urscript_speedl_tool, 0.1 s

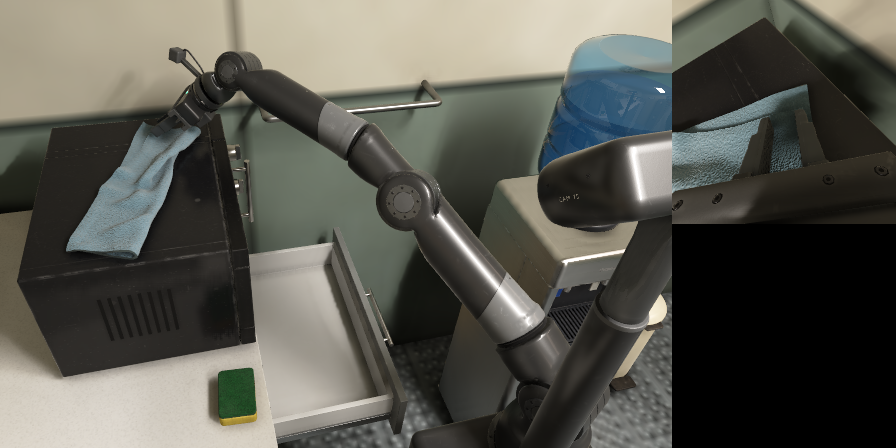R -337 614 1008, -78 62 10, 13 0 99, 27. Camera 1824, 3 65 76, 100 -4 0

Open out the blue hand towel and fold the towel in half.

speedl(in_tool([-0.007, -0.001, 0.008, 0.00, 0.00, 0.00]), a=5)
rq_move(192)
